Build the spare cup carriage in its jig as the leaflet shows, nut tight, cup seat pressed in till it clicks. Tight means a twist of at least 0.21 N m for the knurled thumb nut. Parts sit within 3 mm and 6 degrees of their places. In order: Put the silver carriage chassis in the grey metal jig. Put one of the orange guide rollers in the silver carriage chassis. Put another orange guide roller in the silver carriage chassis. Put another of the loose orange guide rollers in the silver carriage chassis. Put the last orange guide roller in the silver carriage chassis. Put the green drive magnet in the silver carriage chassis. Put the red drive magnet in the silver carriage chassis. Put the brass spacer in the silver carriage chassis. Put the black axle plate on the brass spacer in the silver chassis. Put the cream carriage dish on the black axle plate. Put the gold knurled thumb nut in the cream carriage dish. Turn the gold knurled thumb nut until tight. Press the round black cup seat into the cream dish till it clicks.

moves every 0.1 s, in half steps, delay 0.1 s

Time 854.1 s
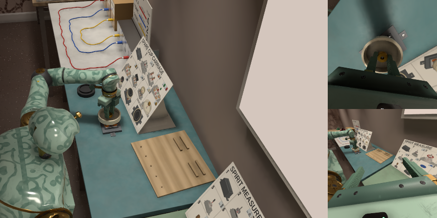C540 R492759419540522589591476466110e494816370 L467828615500600500568500573027e395778611

L500500500500608500500e501492502
L500500500500606500500
L500500500500608500500
L499500498500610500500
L499500498500608500500
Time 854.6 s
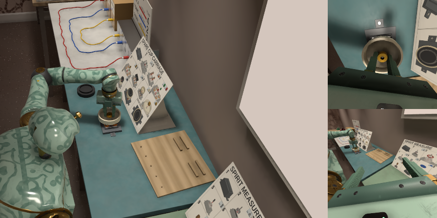C540 R492759419540522589591476466110e494816370 L467828615500600500598500479027e395777611

L499500498500608500500
L500500500500606500500
L500500500500608500500
L500500500500608500500
L500500500500608500500
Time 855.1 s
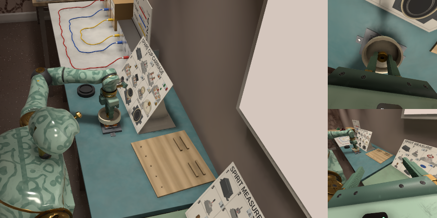C540 R492759419540522589591476466110e494816370 L467828615500600500532500405027e395777611

L500500500500608500500
L499500498500606500500
L499500498500608500500
L499500498500608500500
L500500500500606500500
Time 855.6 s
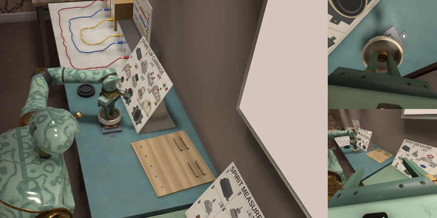C540 R492759419540522589591476466110e494816370 L467828615500600500435500424027e395777611

L500500500500608500500e501492502
L499500498500608500500
L499500498500608500500
L499500498500606500500
L499500498498606501500
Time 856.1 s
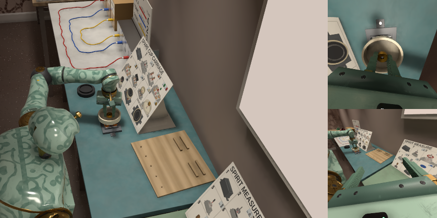C540 R492759419540522589591476466110e494816370 L467828615500600500402500518027e395776611

L499500498498600501500
L499500498500564500500
L499500498500520500500
hold
hold
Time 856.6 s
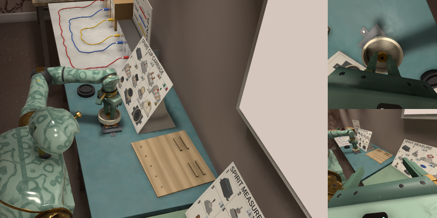C540 R492759419540522589591476466110e494816370 L467828615500600500421500562027e395776611

L500500500500500500515
L500500500500500500510
hold
hold
L497498499500492500500
L499498498500454500500
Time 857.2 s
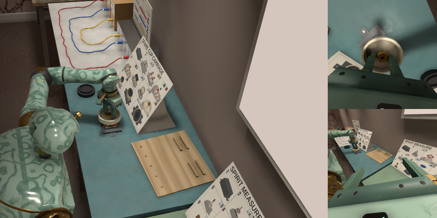C540 R492759419540522589591476466110e494816370 L467828615500600500421500561037e395776611

L500498500500414500500
L500500500500396500500
L500500500500394500500
L498500501500392500500
L498498501500392500500
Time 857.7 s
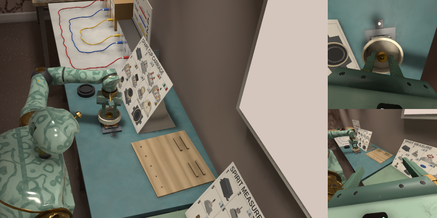C540 R492759419540522589591476466110e494816370 L467828615500600500402500481037e395777611

L500498500500392500500
L500500500502394499500e496494502
L499500498502394499500
L499498498500394500500
L497500499500394500500
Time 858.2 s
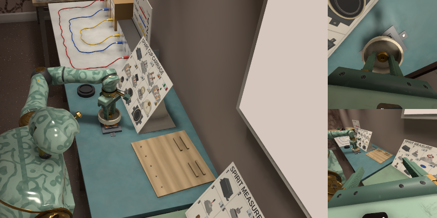C540 R492759419540522589591476466110e494816370 L467828615500600500467500406037e395776611

L500498500500394500500
L500498500500392500500
L500500500500394500500
L500500500500394500500
L498500501500392500500
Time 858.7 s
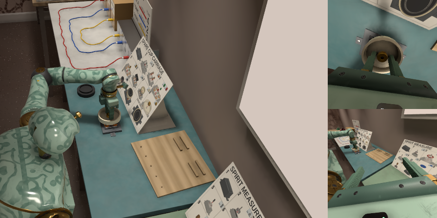C540 R492759419540522589591476466110e494816370 L467828615500600500563500423037e395777611

L500498500502392499500
L499500498500392500500
L499500498500394500500
L500500500500394500500
L500498500500392500500
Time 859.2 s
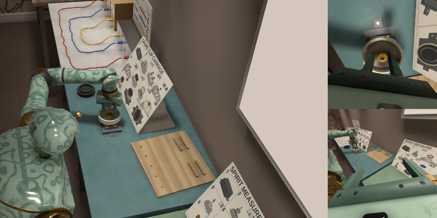C540 R492759419540522589591476466110e494816370 L467828615500600500599500514037e395778611

L498498501500390500500e501494502
L497500499500394500500
L499498498500394500500
L499500498498394501500
L500500500500400500500
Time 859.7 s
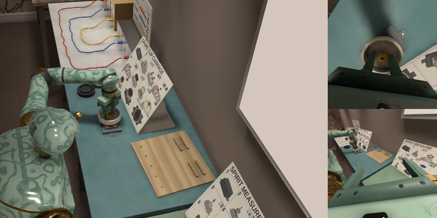C540 R492759419540522589591476466110e494815370 L467828615500600500539500592037e395778611

L500500500500438500500
L500498500500480500500
hold
L500500500500500500464
hold
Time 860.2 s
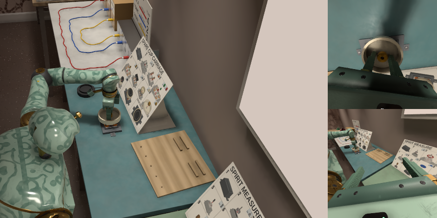C540 R492759419540522589591476466110e494815370 L467828615500600500501500600034e395778611

hold
hold
L497500499500508500500
L497500499500546500500
L499500498500586500500
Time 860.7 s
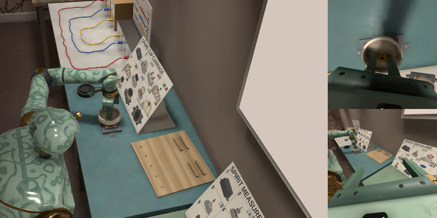C540 R492759419540522589591476466110e494816370 L467828615500600500516500599026e395778611

L499500498500604500500
L500500500500606500500
L500500500500608500500
L500500500500608500500
L498500501500606500500
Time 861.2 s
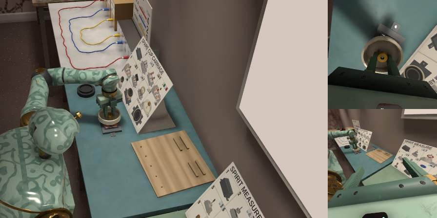C540 R492759419540522589591476466110e494816370 L467828615500600500592500538026e395778611

L500500500500608500500
L500500500500606500500
L500500500500608500500
L500500500500608500500
L500500500500608500500e501492502
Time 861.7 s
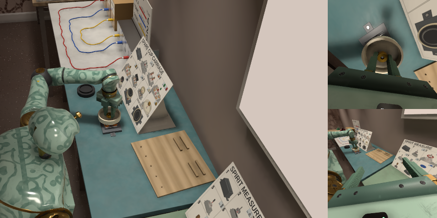C540 R492759419540522589591476466110e494816370 L467828615500600500580500440026e395778611

L500500500500608500500
L500500500500608500500
L500500500500608500500
L500500500500608500500
L500500500500608500500
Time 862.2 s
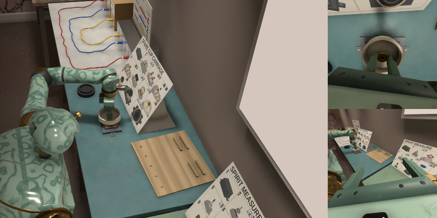C540 R492759419540522589591476466110e494816370 L467828615500600500489500401026e395777611

L500500500500606500500
L499500498500606500500
L499500498500608500500
L499500498500610500500
L499500498500606500500
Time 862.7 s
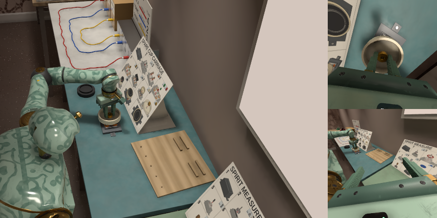C540 R492759419540522589591476466110e494816370 L467828615500600500409500459026e395777611

L499500498500606500500
L499500498500606500500
L499500498500608500500
L499500498500600500500
L499500498500560500500
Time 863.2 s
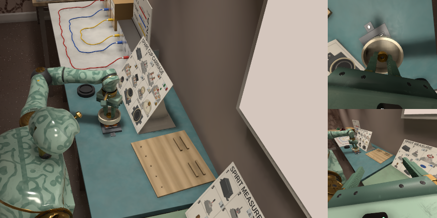C540 R492759419540522589591476466110e494816370 L467828615500600500416500555026e395777611

L499498498500522500500
hold
hold
L500498500500500500515
L500498500500500500510
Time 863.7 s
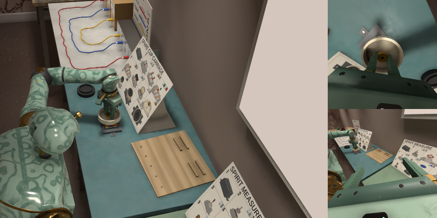C540 R492759419540522589591476466110e494816370 L467828615500600500422500563035e395777611

hold
hold
L500500500500492500500
L499500498500454500500
L497500499500414500500
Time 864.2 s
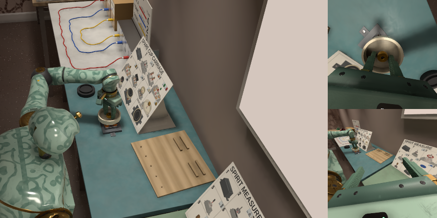C540 R492759419540522589591476466110e494816370 L467828615500600500413500550036e395777611

L498500501500396500500
L500498500500392500500
L500500500500392500500
L500500500500392500500
L499500498500394500500
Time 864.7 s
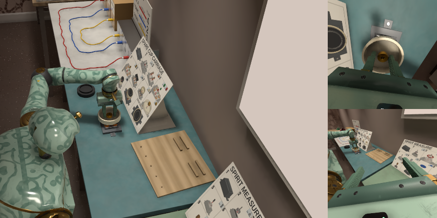C540 R492759419540522589591476466110e494816370 L467828615500600500412500452036e395778611

L499498498502394499500
L497498499500392500500
L498498501500394500500
L500500500500392500500
L500500500500392500500
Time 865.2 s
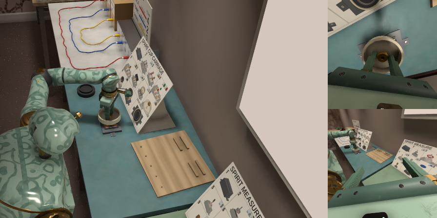C540 R492759419540522589591476466110e494816370 L467828615500600500495500400036e395778611

L500500500500392500500
L500500500502394499500
L500498500502392499500e498494501
L499498498500394500500
L499498498500392500500
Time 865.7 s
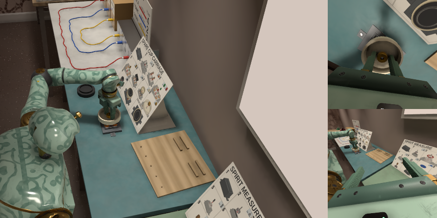C540 R492759419540522589591476466110e494816370 L467828615500600500583500444036e395778611

L498500501500392500500
L498500501500394500500
L500500500500392500500
L499500498500394500500
L499498498500392500500
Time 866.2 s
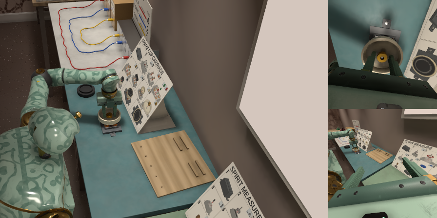C540 R492759419540522589591476466110e494816370 L467828615500600500590500543036e395779611

L500498500500392500500
L500500500500394500500
L500500500500392500500
L500500500500400500500
L497500499500440500500
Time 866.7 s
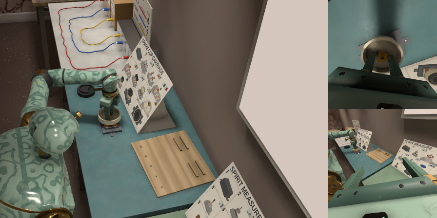C540 R492759419540522589591476466110e494816370 L467828615500600501512500599036e395780611

L497498499499480498500
hold
L500500500500500500464
L500500500
hold
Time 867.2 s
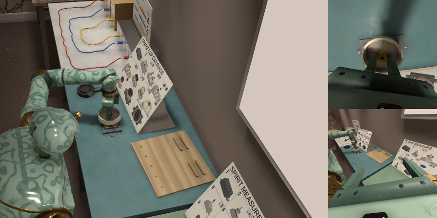C540 R492759419540522589591476466110e494816370 L467828615500600500502500600027e395780611

hold
L500500500500508500500
L500500500500546500500
L500500500500586500500
L500500500500604500500e498494501
L500500500500606500500
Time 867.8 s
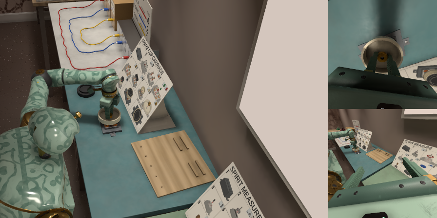C540 R492759419540522589591476466110e494816370 L467828615500600500546500589027e395779611

L500500500500606500500
L500500500500606500500
L500500500500606500500
L500500500500606500500
L500500500500608500500
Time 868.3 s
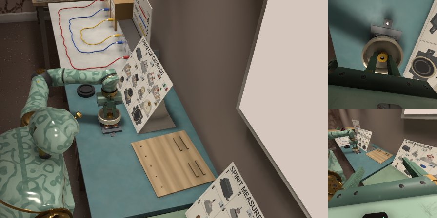C540 R492759419540522589591476466110e494816370 L467828615500600500600500507027e395779611

L500500500500608500500
L500500500500606500500
L500500500500608500500
L500500500500608500500
L500500500500608500500
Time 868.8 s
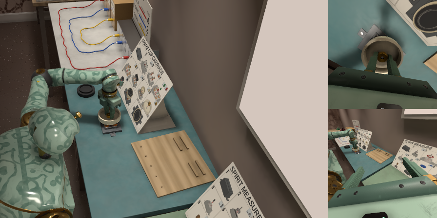C540 R492759419540522589591476466110e494816370 L467828615500600500558500418027e395779611

L500500500500608500500
L500500500500608500500
L500500500500606500500e498494501
L499500498500606500500
L499500498500608500500
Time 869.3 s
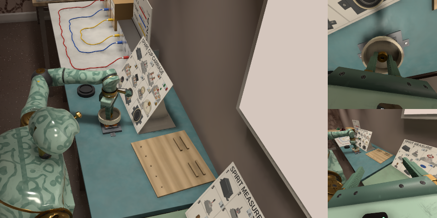C540 R492759419540522589591476466110e494815370 L467828615500600500459500409027e395778611

L499500498500606500500
L499500498500608500500
L500500500500608500500
L500500500500606500500
L499500498500606500500
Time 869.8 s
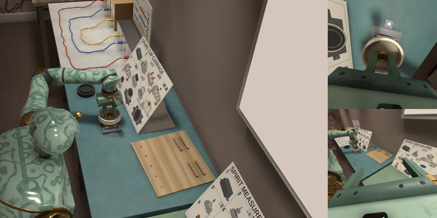C540 R492759419540522589591476466110e494816370 L467828615500600500401500488027e395778611

L499500498498608501500
L499500498498600501500
L499500498500560500500
L499500498500522500500
hold
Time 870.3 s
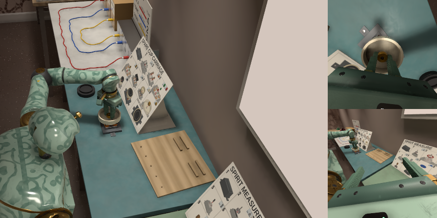C540 R492759419540522589591476466110e494816370 L467829615500600500421500562027e395778611

hold
L500500500500498500515
L500500500500498500509
L500498500500492500500
L497498499500454500500
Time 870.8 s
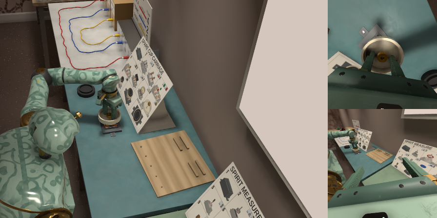C540 R492759419540522589591476466110e494816370 L467829615500600500421500561036e395778611

L497498499500414500500
L500500500500396500500
L500500500500392500500e501494502
L500500500500394500500
L500498500500394500500
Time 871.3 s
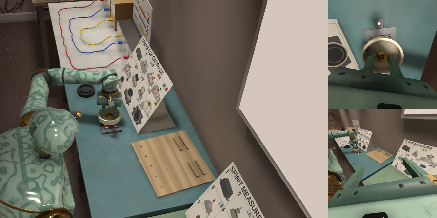C540 R492759419540522589591476466110e494815370 L467829615500600500402500481036e395777611

L497500499500394500500
L500498500502392499500
L500498500500392500500
L500498500500392500500
L499500498500394500500
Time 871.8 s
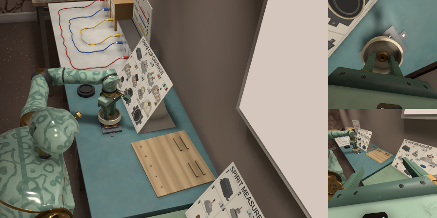C540 R492759419540522589591476466110e494815370 L467828615500600500467500406036e395778611

L499500498502394499500
L498500501502394499500
L498500501500392500500
L500498500500394500500
L500498500500394500500
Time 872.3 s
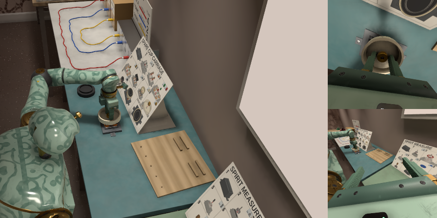C540 R492759419540522589591476466110e494816370 L467829615500600500563500422036e395779611

L500498500500392500500
L499500498500394500500e501492502
L499500498500394500500
L498498501500392500500
L498500501500392500500
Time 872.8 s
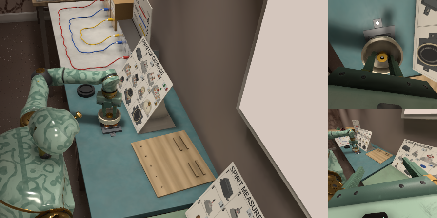C540 R492759419540522589591476466110e494816370 L467828615500600500599500515036e395778611

L500500500500394500500
L499500498500392500500
L500498500500394500500
L500500500500392500500
L500500500500402500500
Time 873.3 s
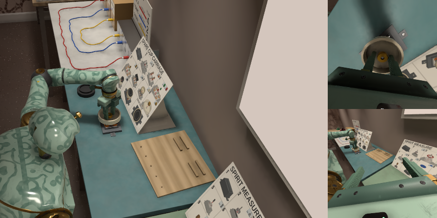C540 R492759419540522589591476466110e494815370 L467828615500600500538500593036e395779611

L499498498500440500500
L499498498500480500500
hold
L498500501500500500464
hold
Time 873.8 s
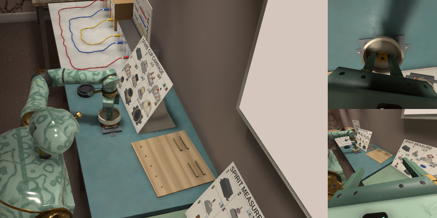C540 R492759419540522589591476466110e494815370 L467828615500600500501500600036e395779611

hold
hold
L500500500500508500500
L500500500500546500500
L500500500500584500500
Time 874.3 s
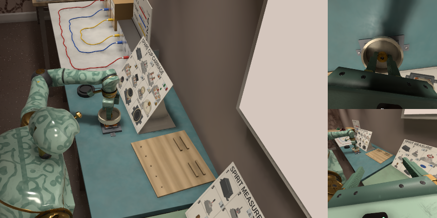C540 R492759419540522589591476466110e494815370 L467829615500600500508500600027e395779611

L500500500500600500500
L500500500500604500500
L500500500500604500500
L500500500500604500500
L500500500500606500500
